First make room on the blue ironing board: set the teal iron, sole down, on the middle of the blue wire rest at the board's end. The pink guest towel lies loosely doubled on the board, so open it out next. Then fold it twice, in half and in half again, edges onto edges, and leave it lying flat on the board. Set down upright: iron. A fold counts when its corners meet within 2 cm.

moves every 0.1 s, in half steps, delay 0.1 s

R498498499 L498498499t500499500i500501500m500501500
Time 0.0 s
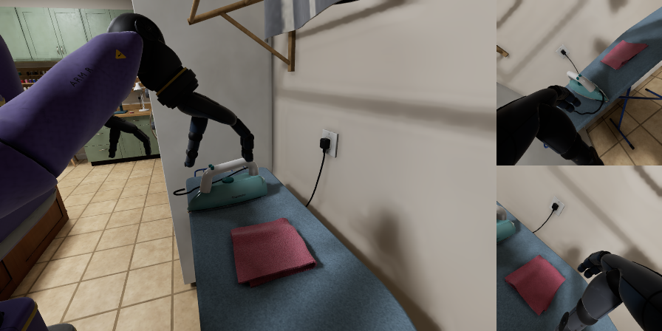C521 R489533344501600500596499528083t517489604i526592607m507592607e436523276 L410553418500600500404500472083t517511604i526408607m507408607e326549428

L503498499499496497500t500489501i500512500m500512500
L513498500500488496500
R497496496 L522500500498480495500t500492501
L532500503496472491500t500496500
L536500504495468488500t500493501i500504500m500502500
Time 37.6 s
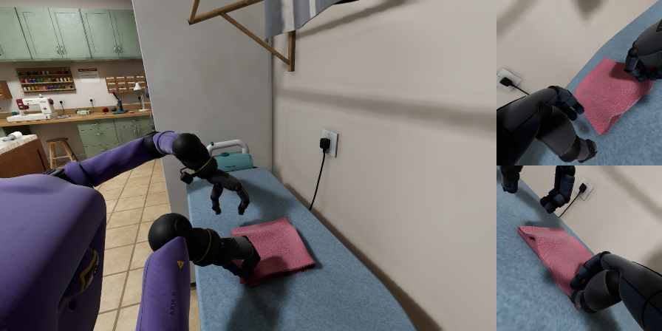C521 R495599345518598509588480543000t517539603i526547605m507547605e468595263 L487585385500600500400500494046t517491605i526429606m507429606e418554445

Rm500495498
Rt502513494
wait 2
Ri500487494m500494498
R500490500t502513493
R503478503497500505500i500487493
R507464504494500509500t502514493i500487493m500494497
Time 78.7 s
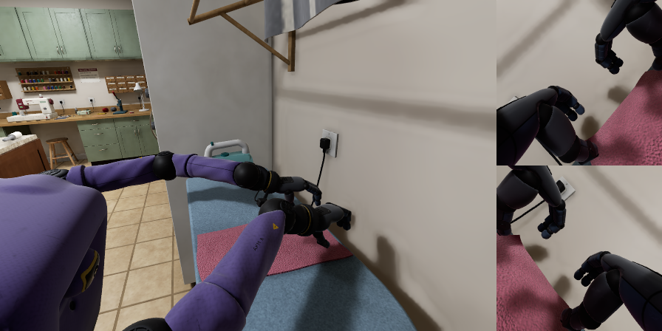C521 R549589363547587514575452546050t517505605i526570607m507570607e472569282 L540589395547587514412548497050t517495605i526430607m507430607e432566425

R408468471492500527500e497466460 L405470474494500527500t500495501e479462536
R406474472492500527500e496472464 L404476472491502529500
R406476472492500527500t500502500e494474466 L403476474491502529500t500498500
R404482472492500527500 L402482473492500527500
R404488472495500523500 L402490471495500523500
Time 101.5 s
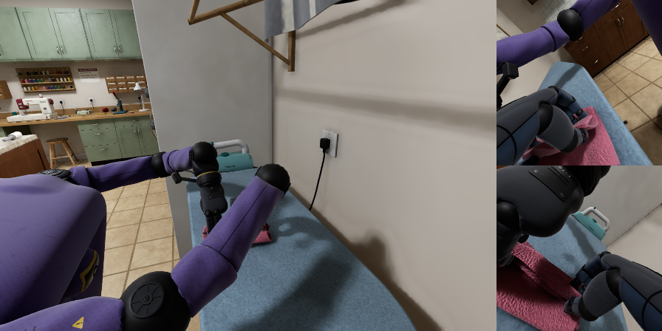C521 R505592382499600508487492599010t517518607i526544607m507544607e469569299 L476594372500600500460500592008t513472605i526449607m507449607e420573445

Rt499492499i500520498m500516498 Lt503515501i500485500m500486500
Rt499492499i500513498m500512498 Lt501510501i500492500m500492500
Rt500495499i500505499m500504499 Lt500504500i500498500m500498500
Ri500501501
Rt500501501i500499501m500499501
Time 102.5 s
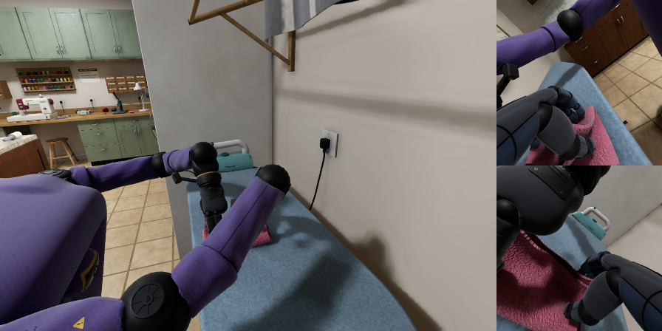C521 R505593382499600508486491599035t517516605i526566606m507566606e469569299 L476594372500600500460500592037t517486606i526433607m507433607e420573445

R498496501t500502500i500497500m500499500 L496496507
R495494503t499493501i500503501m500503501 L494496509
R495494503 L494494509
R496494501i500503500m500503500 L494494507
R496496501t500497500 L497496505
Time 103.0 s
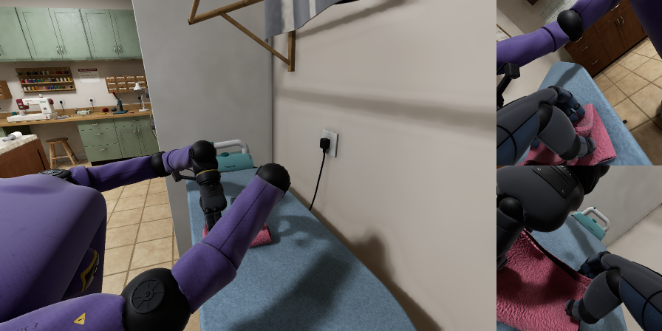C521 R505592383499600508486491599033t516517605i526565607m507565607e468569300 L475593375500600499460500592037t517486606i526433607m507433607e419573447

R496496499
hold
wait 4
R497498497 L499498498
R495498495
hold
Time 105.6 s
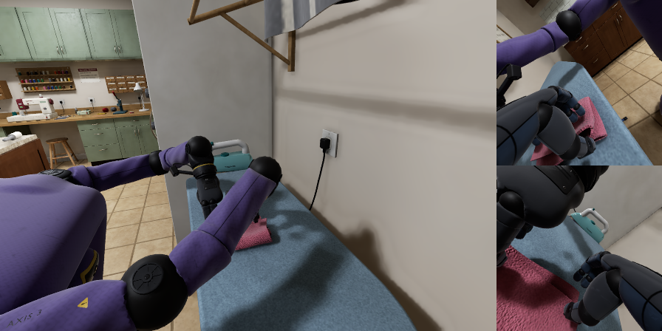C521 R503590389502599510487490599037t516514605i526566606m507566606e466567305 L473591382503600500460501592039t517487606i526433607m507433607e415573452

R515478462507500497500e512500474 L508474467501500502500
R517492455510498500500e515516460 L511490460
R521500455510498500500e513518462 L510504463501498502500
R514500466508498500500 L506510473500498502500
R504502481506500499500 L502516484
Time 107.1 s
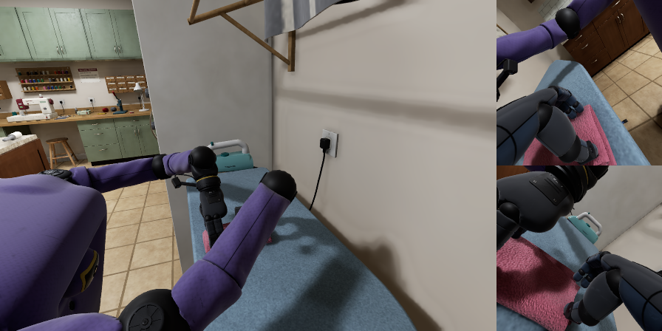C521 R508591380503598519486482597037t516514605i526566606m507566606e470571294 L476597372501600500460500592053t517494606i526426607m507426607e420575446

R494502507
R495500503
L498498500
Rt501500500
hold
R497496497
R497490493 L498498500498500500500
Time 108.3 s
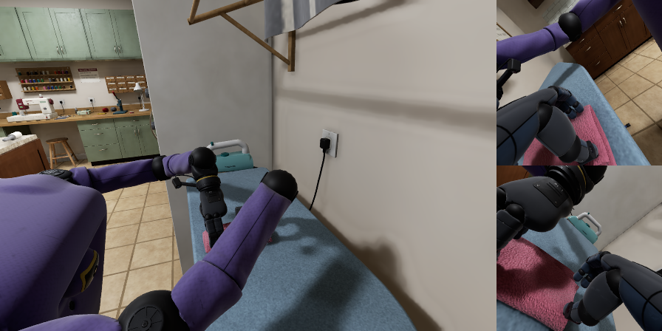C521 R509590378503598519486482597037t517514605i526566606m507566606e470571292 L476597372502600495460506591053t517494606i526426607m507426607e418577447

R496510499
R495508503
R494504507
R494500509
R494498509 Lt501500500
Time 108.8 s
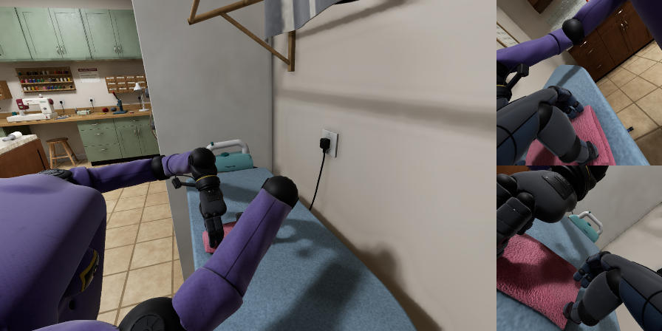C521 R509593378503598519486482597037t517514605i526566606m507566606e471573292 L475597372503600492460508591053t516494606i526426607m507426607e418577448

R494498509
hold
hold
hold
R496490499 L498482501t501499500
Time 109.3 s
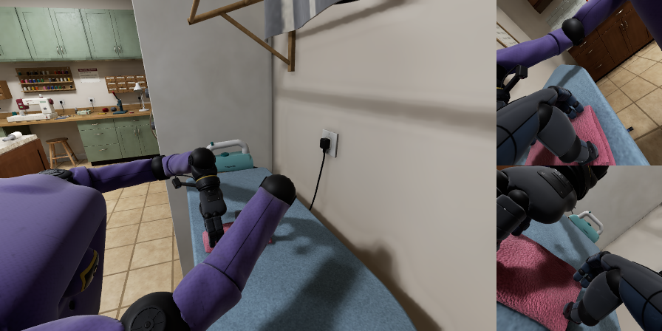C521 R508593380503598519486482597037t517514605i526566606m507566606e470573294 L475597372503600492460508591053t517494606i526426607m507426607e418577448

R496484501498500500500 L494466507
R493484503493498496500 L489456522
R493488504489496493500 L483454537
R490492510485494493500 L478454552t499500500
R490496510483494492500 L475456556
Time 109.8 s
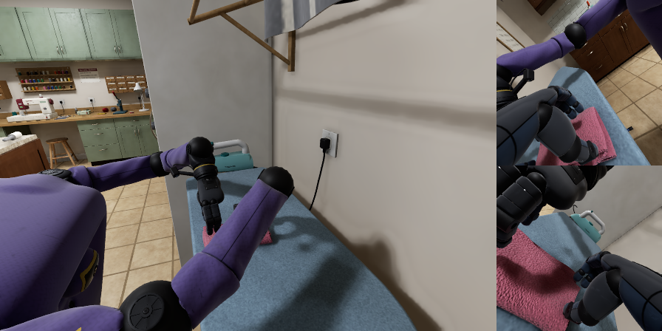C521 R508591381505599514484487598037t517514605i526566606m507566606e469569297 L474589377503600492460508591052t517494606i526426607m507426607e416574451

R490498508485496493500 L477464548
R491498504489498495500 L484474533
R494498501495498497500 L492486517
hold
hold
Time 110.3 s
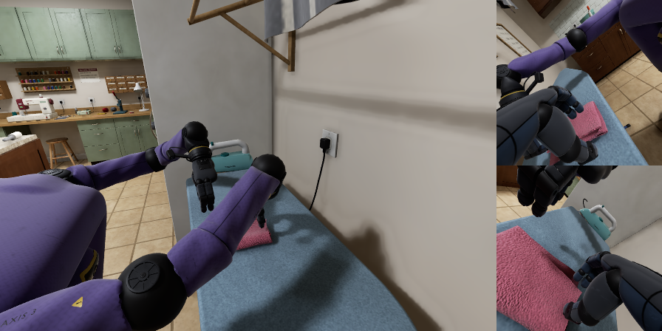C521 R506591383510599503480499598037t517514605i526566606m507566606e467565303 L469581388503600492460508591053t516494606i526426607m507426607e410571456

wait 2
Rt500493501i500508500m500508500
Rt499478499i500523497m500520498
Rt499466493i500537491m500536491
Rt500464486i500537488m500535489
Ri500524490
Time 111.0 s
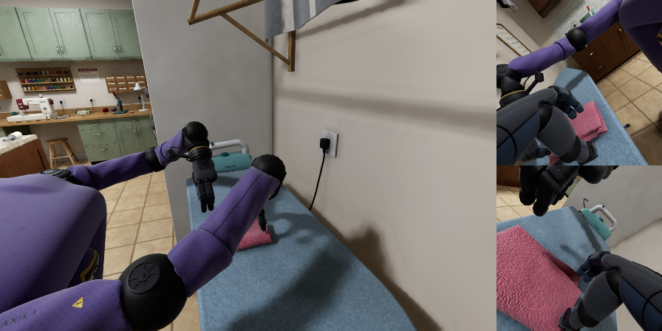C521 R506591383510599503480499598075t516496605i526586604m507586604e467565303 L469581388503600492460508591053t516494606i526426607m507426607e410571456

Rt500486490i500514492m500514492
Rt500494494
hold
R497500497t500499498
R497516497t500499499
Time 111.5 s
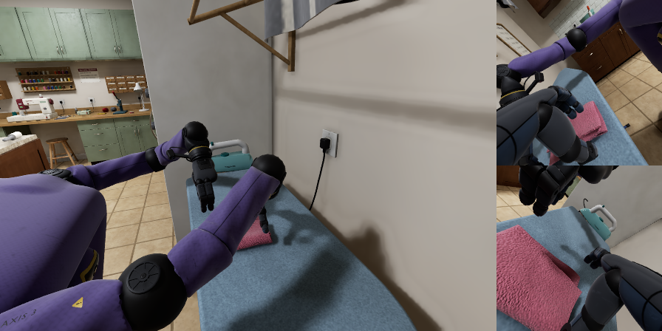C521 R506591383510599503480499598083t517470591i526612593m507612593e467565303 L469581388503600492460508591053t516494606i526426607m507426607e410571456

R497534497500502500500
R499536498
R497528497
R497524497
R497520497
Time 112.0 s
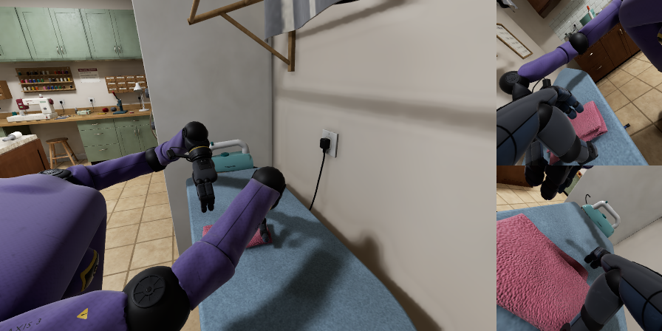C521 R506598383510599503481499598083t517469590i526613592m507613592e468570301 L469581388503600492460508591053t516494606i526426607m507426607e410571456

hold
R497500497
hold
hold
R499496496498500500500t500506506i500488509m500488509
R499494496t500511509
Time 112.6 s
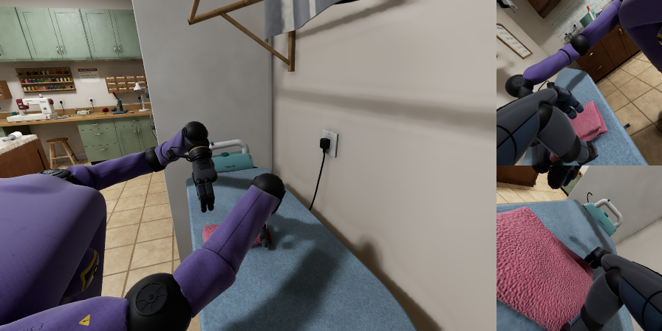C521 R506601383510599503481499598083t517469590i526613592m507613592e468572301 L469581388503600492460508591053t516494606i526426607m507426607e410571456

R497492495498500500500i500489508m500489508
R497492495498500500500t500507505
R497492495496500499500i500495501m500498500
R497492495t500508503i500488503m500494502
R497492495498500500500t501516506i500482504m500491503
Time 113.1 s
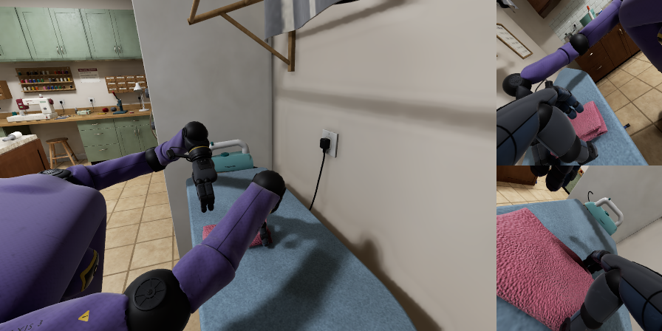C521 R507600382510599500481502598083t517480600i526600602m507600602e468571302 L469581388503600492460508591053t516494606i526426607m507426607e410571456

R499492494498500500500t501517505i500482504m500491503
Ri500486503m500495502
Rt500507502i500486503m500493503
Rt499504501i500491502m500496502
Rt499500501i500495501
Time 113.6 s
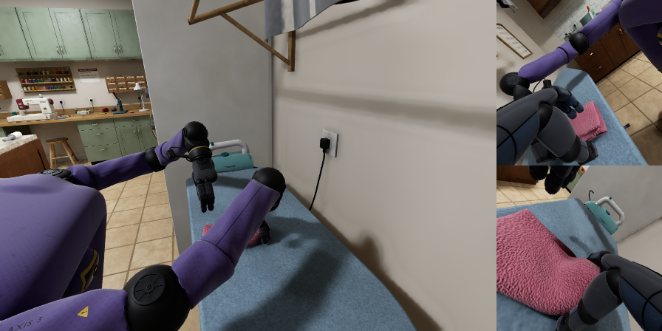C521 R507599382511599499481503598071t518498605i526584606m507584606e467570302 L469581388503600492460508591053t516494606i526426607m507426607e410571456

Rt500498500i500498500m500501500
Rt500501500i500495499m500496499
Rt500501500i500496499m500497499
Rt500499500
R497498497t500499500i500497500m500498500
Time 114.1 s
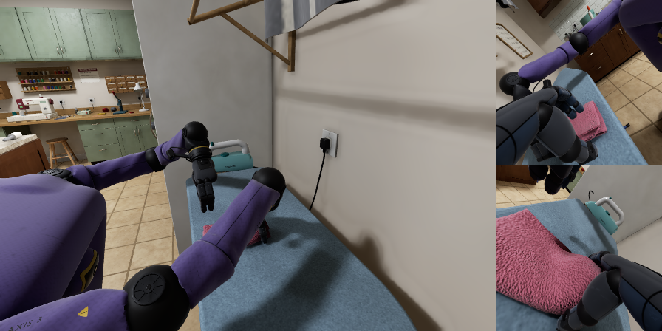C521 R507599382511599499481503598065t517497606i526578606m507578606e467570302 L469581388503600492460508591053t516494606i526426607m507426607e410571456

Ri500498500
hold
Rt498487496i500510500m500510500
Rt498484495i500514499m500514499
Ri500514498m500514498
Rt499492497i500512498m500512498
Ri500505500m500505500
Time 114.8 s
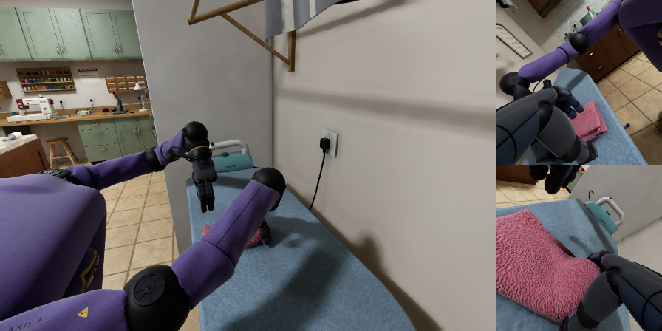C521 R507599382511599499481503598083t515484602i526589606m507589606e468570302 L469581388503600492460508591053t516494606i526426607m507426607e410571456

Ri500501501m500501501
hold
Ri500498501m500498501
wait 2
L500498508499492498500
L505498522497482495500
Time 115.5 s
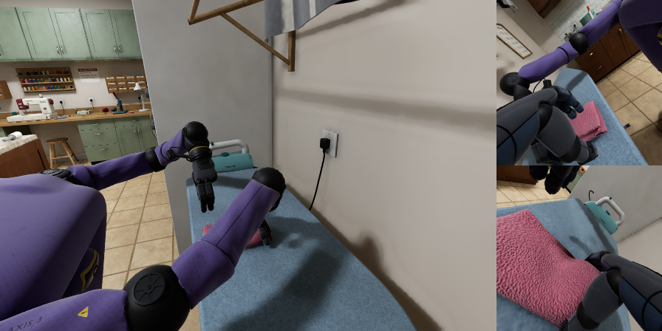C521 R507599382511599499481503598083t515481601i526592606m507592606e468570302 L469581388503600492460508591053t516494606i526426607m507426607e410571456

L509500533495472495500
L509500539493466494500e465502527
L511500542493466494500
L513500542495464495500
L513502540495464495500
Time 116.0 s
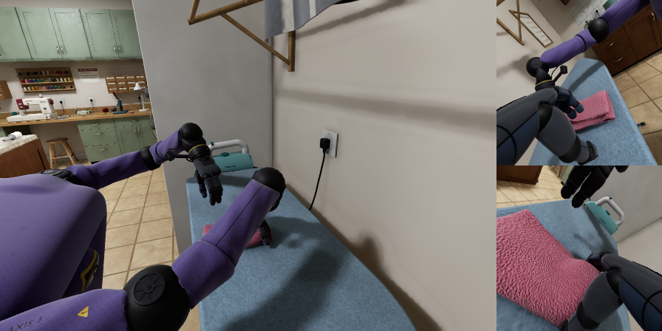C521 R507599382511599499481503598083t515481600i526592606m507592606e468570302 L472582398510599489438515577053t516494606i526426607m507426607e401572463

L513502540493464494500
L516504539494464492500
L520506537496464493500
L526506537498464491500
L529508535498464491500
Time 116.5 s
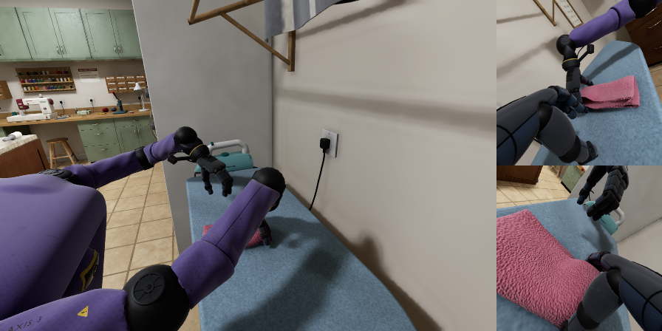C521 R507599382511599499481503598083t515480600i526592606m507592606e468570302 L477583409520597488417523551053t516494606i526426607m507426607e393574467

L529510533498466491500
L529510533498466491500
L529510533498464491500
L528508531498466491500
L521506523497474493500e507502497
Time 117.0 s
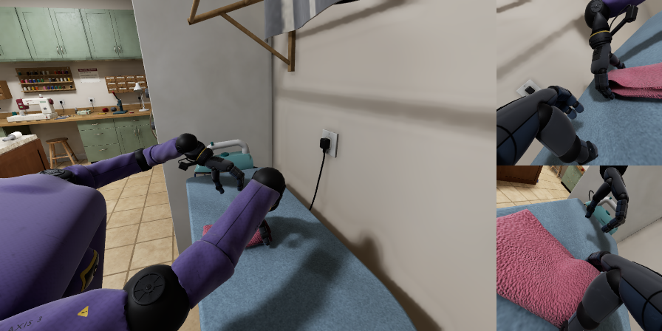C521 R507599382511599499481503598083t515480600i526592606m507592606e467570302 L486586420530595494407531520053t516494606i526426607m507426607e392576468

Re499492506 L515504516499482496500
L506498508501490496500
hold
L499498498500500500500
L499498498
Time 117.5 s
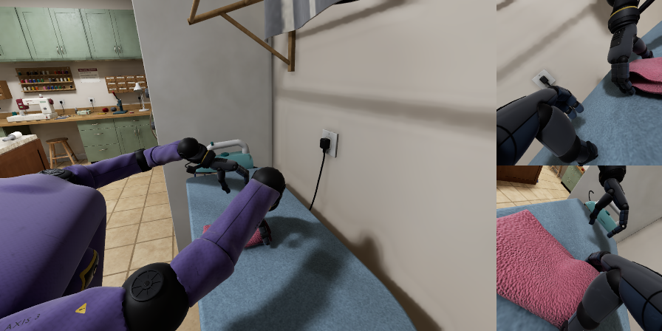C521 R507599382511599499481503598083t515480600i526592606m507592606e468568302 L490588424535594498407535506053t516494606i526426607m507426607e392576468

Rt499497498i500496500m500496500
Rt499494496
Ri500496500m500496500
hold
Rt500498499
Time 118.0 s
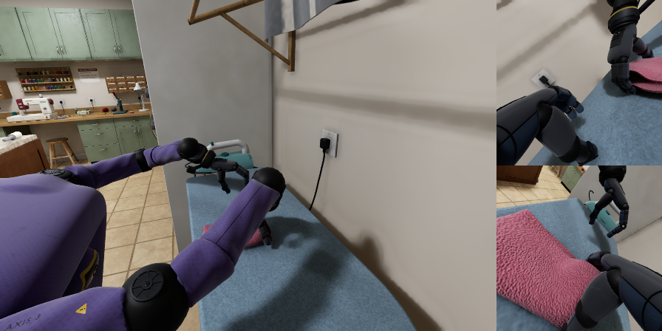C521 R507599382511599499481503598083t514476597i526588606m507588606e468569302 L490588424535594498406535506053t516494606i526426607m507426607e392576468

hold
hold
hold
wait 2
R495492503503504497500
R494486509506506493500
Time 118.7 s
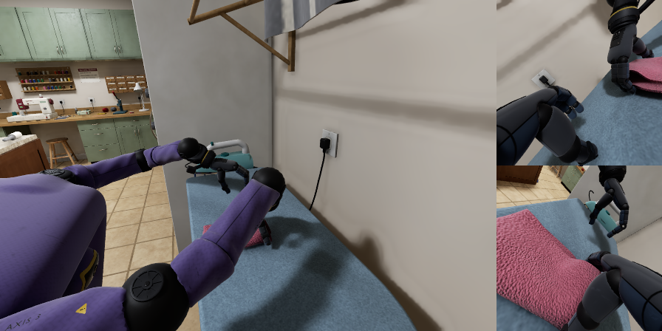C521 R507599382511599499481503598083t514475597i526588606m507588606e468569302 L490588424535594498406535506053t516494606i526426607m507426607e392576468

R491482510506506493500
R491480510505506495500
R494474509
R494468507
R493460504
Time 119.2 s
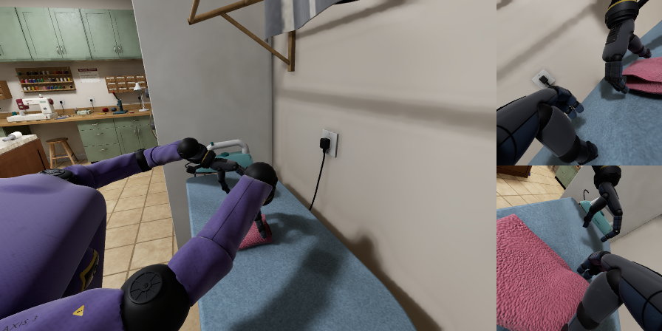C521 R506595385515599502486500599083t514475597i526588606m507588606e468567301 L490588424535594498406535506053t516494606i526426607m507426607e392576468

R494454501
R497456497
R497464495
R497478495
hold
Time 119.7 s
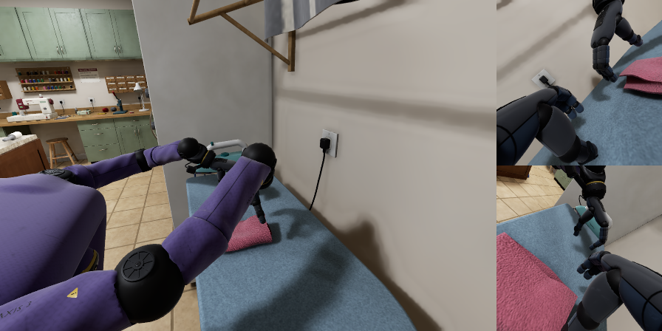C521 R505585386515599502486500599083t514475597i526588606m507588606e466561304 L490588424535594498406535506053t516494606i526426607m507426607e392576468

R497498497
hold
L500498498
L509498498499506496500
L518500500496510489500
L528500502495516485500
L536500504494520480500
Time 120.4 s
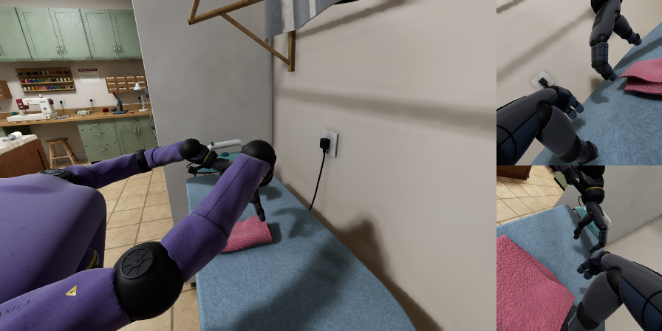C521 R505584386515599502486500599083t514475597i526588606m507588606e466561304 L492588424538592495408538509053t516494606i526426607m507426607e392577468

L540500503493522478500
L542500506493522478500
L540500505495522478500
L540500505495522478500
L540502503495522478500
